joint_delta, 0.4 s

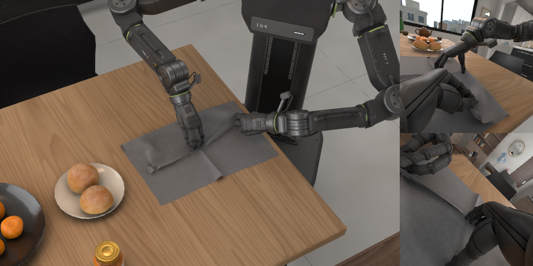R joints 56 65 -72 118 65 -46 10, 469 -183 11, 3 3 -100, 71 70 4, 79, tips 13 -13 102, 18 80 106, 3 78 105, -11 79 102, -23 80 90. L joints 51 36 -75 105 109 -39 3, 373 -63 35, -61 -54 -59, -60 79 -10, 0, tips 13 -34 106, 19 -45 106, 3 -40 105, -10 -38 103, -23 -40 92. Torso joints 590. Camera 1754 118 1490, -65 -14 -74, -26 97 4

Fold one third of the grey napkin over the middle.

R504484500487500493500466t500522504i500495500m500496500r500495500l500494502 L499502508491511490488501t501484494i498510496m501504498r500499500l500500500
